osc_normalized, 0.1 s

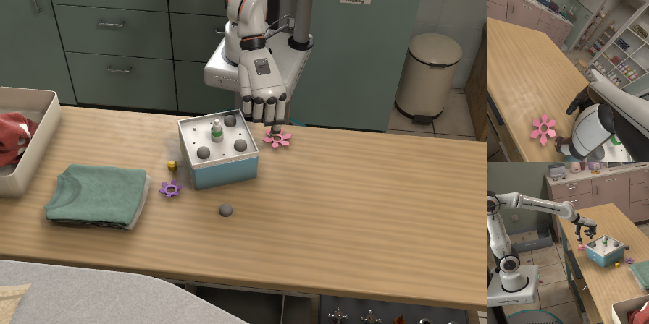R 515 210 86, 0 0 -100, 81 58 0, 37, tips 21 27 177, 21 108 178, 9 62 105, -14 57 94, -30 55 84. Camera 1607 500 1087, -66 -22 -72, -32 95 1

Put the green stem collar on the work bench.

[0.073, -0.064, 0.094, 0.000, 0.001, 0.031, 0.61, 0.000, -0.009, 0.000, 0.000, 0.013, 0.001, 0.000, 0.000, 0.000, 0.000, 0.000, 0.000, 0.000, 0.000, 0.000]
